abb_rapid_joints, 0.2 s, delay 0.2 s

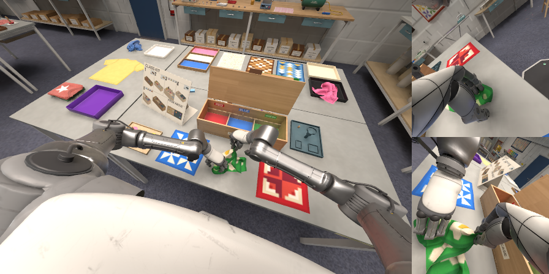R joints 41 33 -67 110 37 -56 21, 541 12 98, 0 0 -100, 51 86 0, 0, tips 17 40 136, 25 54 136, 7 54 137, -12 51 131. L joints 34 47 -74 116 57 -43 -21, 428 83 16, 0 0 -100, 0 100 0, 45, tips 14 -20 134, 25 -81 135, 6 -81 135, -11 -82 131. Torso joints 855. Base. Head 20 54. Camera 123 26 743, 54 20 -82, 34 -94 0
T_ROB_R: MoveAbsJ [40.6,32.8,-67.1,109.5,36.7,-56.2,21.3], vmax, fine, tool0;
T_ROB_R: g_MoveTo 0.0;
T_ROB_R: Set_thumb [16.7,40.3,136.0];
T_ROB_R: Set_index [24.8,54.2,135.6];
T_ROB_R: Set_middle [7.2,54.4,137.0];
T_ROB_R: Set_ring [-11.6,51.4,131.4];
T_ROB_L: MoveAbsJ [33.7,46.8,-74.2,115.5,56.9,-42.9,-20.5], vmax, fine, tool0;
T_ROB_L: g_MoveTo 45.1;
T_ROB_L: Set_thumb [13.6,-20.1,133.9];
T_ROB_L: Set_index [25.0,-81.4,135.3];
T_ROB_L: Set_middle [6.1,-81.5,135.1];
T_ROB_L: Set_ring [-11.1,-82.3,131.4];
Set_torso [855.1];
Set_base [0.0,0.0,0.0];
Set_head [20.1,54.5];

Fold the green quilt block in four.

T_ROB_R: Set_thumb [19.7,64.3,126.9];
T_ROB_R: Set_index [22.1,43.0,131.9];
T_ROB_R: Set_middle [5.8,45.9,132.7];
T_ROB_R: Set_ring [-11.6,51.7,131.4];
T_ROB_L: MoveAbsJ [33.7,46.8,-74.2,115.4,56.8,-42.9,-20.5], vmax, fine, tool0;
T_ROB_L: g_MoveTo 31.5;
T_ROB_L: Set_thumb [15.0,-26.9,134.2];
T_ROB_L: Set_index [25.1,-73.7,135.3];
T_ROB_L: Set_middle [6.3,-73.5,135.1];
T_ROB_L: Set_ring [-11.1,-74.1,131.4];
Set_base [-0.2,0.2,0.0];
